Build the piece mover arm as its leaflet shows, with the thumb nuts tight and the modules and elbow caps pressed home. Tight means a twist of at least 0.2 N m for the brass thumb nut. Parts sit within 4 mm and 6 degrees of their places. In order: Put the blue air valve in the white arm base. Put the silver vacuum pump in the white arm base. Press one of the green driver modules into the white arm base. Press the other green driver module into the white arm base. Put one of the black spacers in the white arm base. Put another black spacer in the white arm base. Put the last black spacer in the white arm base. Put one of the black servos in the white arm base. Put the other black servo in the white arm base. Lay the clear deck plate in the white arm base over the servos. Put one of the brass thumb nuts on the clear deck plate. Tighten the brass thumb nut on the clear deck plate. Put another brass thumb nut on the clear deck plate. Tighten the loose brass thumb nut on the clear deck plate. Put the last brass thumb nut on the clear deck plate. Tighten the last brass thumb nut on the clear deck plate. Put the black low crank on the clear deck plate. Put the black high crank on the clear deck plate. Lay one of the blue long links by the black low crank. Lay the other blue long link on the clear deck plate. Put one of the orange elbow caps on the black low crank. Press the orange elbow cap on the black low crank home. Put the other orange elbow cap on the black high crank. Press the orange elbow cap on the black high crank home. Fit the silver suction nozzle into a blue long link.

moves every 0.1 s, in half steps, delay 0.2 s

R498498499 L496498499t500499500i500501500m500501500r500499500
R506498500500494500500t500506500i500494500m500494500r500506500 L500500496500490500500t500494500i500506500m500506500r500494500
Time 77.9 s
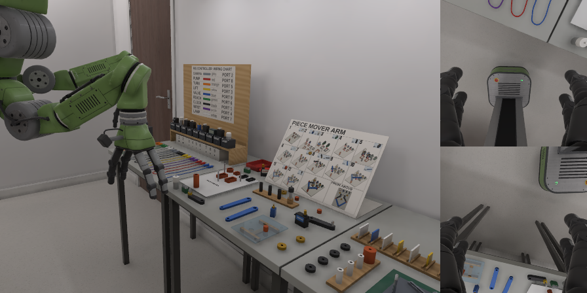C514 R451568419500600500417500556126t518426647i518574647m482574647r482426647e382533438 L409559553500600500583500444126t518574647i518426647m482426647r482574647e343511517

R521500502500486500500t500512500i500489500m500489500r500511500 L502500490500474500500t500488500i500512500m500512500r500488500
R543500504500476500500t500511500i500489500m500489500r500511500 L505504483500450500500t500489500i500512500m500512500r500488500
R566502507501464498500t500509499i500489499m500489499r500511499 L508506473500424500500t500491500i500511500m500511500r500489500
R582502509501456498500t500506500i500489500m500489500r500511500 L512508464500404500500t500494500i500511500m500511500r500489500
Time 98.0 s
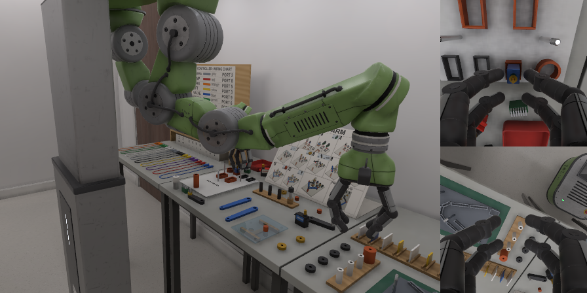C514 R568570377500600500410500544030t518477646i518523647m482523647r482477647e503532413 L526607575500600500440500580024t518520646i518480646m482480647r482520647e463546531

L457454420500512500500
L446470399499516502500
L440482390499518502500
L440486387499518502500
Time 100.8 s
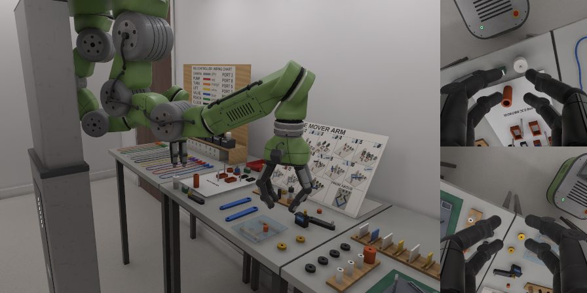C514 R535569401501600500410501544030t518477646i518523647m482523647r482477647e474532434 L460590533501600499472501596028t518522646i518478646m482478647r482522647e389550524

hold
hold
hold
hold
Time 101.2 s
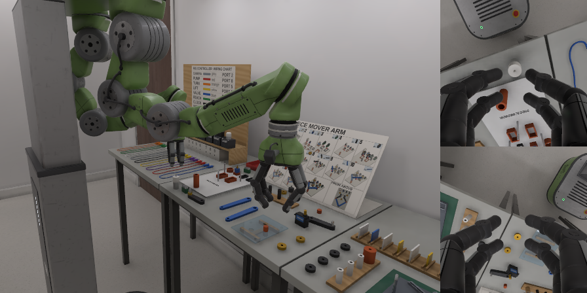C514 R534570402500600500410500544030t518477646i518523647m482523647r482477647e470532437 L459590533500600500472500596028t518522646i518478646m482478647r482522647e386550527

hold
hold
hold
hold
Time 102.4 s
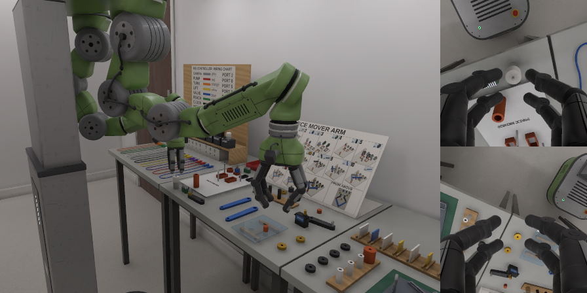C514 R534570402500600500410500544030t518477646i518523647m482523647r482477647e470532437 L458597534500600500472500596028t518522646i518478646m482478647r482522647e384554527

L499510502
L499522502
L500532500
L500536500
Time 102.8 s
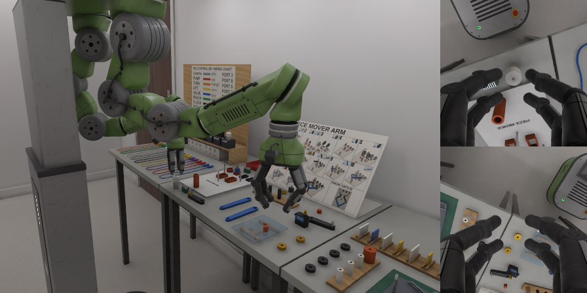C514 R534570402500600500410500544030t518477646i518523647m482523647r482477647e470532437 L458599534500600500472500596028t518522646i518478646m482478647r482522647e384554527

L498534499
L497526500
L497516500
hold
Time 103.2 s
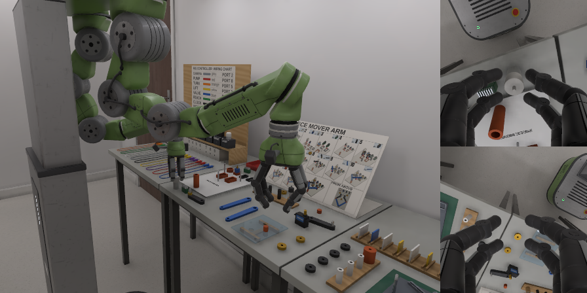C514 R534570402500600500410500544030t518477646i518523647m482523647r482477647e470532437 L459606534500600500472500596028t518522646i518478646m482478647r482522647e383557527

hold
Lt500498500i500502500m500503500r500497500
Lt500495500i500504500m500505500r500495500
Lm500505500r500495500
Lt500495500i500504500m500505500r500495500
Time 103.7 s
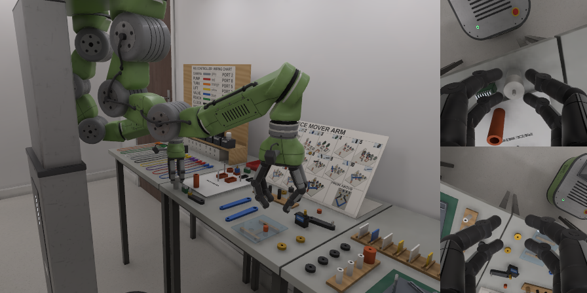C514 R534570402500600500410500544030t518477646i518523647m482523647r482477647e470532437 L458607534500600500472500596027t518521646i518478646m482479647r482521647e383557527

Lt500495500i500504500m500505500r500495500
Li500504500m500505500r500495500
Lt500495500i500504500m500505500r500495500
Lt500495500i500504500m500505500r500495500
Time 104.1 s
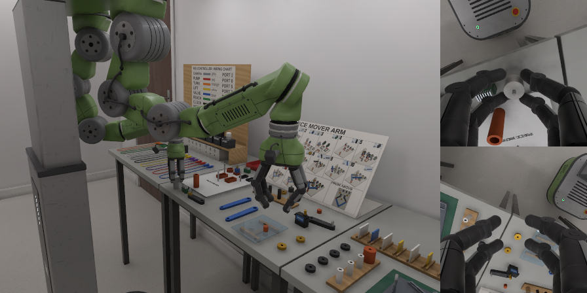C514 R534570402500600500410500544030t518477646i518523647m482523647r482477647e470532437 L458607534500600500472500596015t518514646i518483646m482485647r482515647e383557527

Li500504500m500505500r500495500
Lt500495500i500504500m500505500r500495500
Lt500495500i500504500m500505500r500495500
Lt500501500i500504501m500501500r500495500
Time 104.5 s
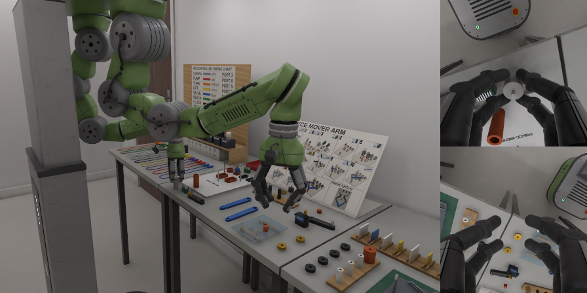C514 R534570402500600500410500544030t518477646i518523647m482523647r482477647e470532437 L458607534500600500472500596006t518509647i518488646m482490647r482510647e383557527

Lt500502500i500504501
Li500505500
Lt500496498i500505497m500507497r500494497
Lt500489496i500513493m500516493r500485493
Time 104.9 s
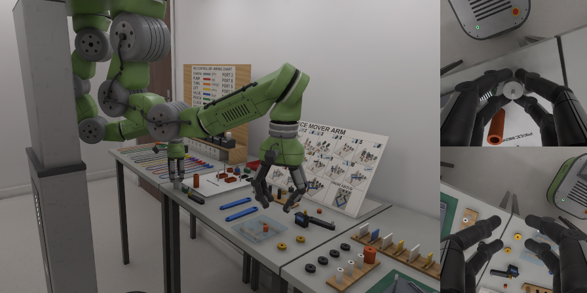C514 R534570402500600500410500544030t518477646i518523647m482523647r482477647e470532437 L458607534500600500472500596002t519509647i518491647m482491647r482507648e383557527

Lt500483492i500521488m500524487r500477487
Lt500489495i500515492m500518491r500482490
Li500515492r500482490
Lt499490495
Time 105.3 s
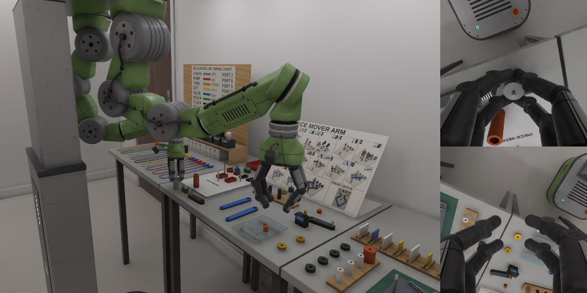C514 R534570402500600500410500544030t518477646i518523647m482523647r482477647e470532437 L458607534500600500472500596000t519505645i518494646m482494646r482505647e383557527

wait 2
L499480502
L499458502
L500432503
L505418506i500516492m500519491r500481490
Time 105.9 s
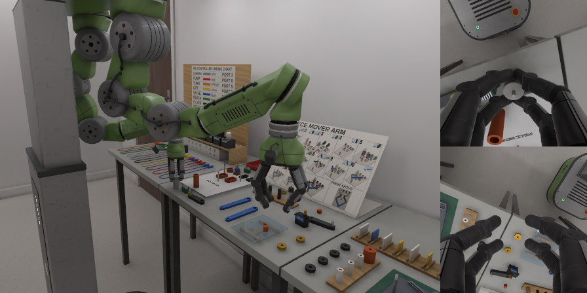C514 R534570402500600500410500544030t518477646i518523647m482523647r482477647e470532437 L459606534500600500472500596000t519505645i518494646m482494646r482505647e383557527

L531422526500496500500t500488494i500519490m500521489r500479488
L557442548500490500500t500486492i500521488m500523487r500476486
L578468569500484500500t500485492i500522487m500524486
L593488580500482500500
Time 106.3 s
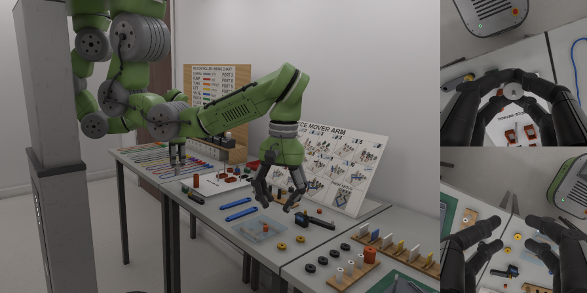C514 R534570402500600500410500544030t518477646i518523647m482523647r482477647e470532437 L461591536500600500471500596000t519505645i518494646m482494646r482505647e388552527

L599498585500482500500i500522488
L599498587500480500500
L598496586501480498500
L598496586502480497500
